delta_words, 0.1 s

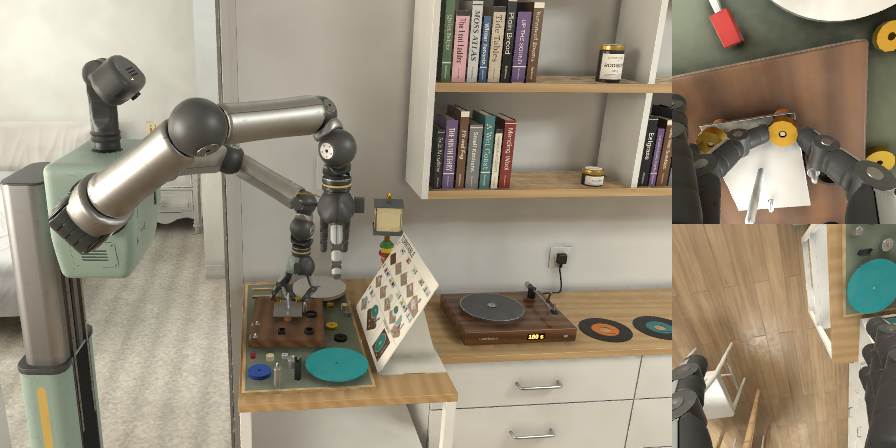R 8 501 1277, 0 100 0, -3 0 100, 126, tips 0 -75 145, 23 74 147, 0 74 147, -23 74 147. L -102 880 1894, -5 100 1, 97 5 -22, 20, tips 0 20 144, 23 -84 143, 0 -18 146, -23 -80 144. Base. Camera 954, 1 32 95, 100 -2 0

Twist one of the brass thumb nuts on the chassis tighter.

R right 0 L down 2 away 2 tipaway 0 open 7t500504501i500492495m500496500r500490494
